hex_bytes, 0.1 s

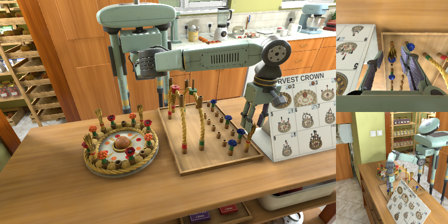R 282 380 503, 0 100 0, -97 0 -23, 44. Base. Camera 522, -2 54 84, 100 4 0

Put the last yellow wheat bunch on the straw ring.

7F97FF8BB800800800A22800800800
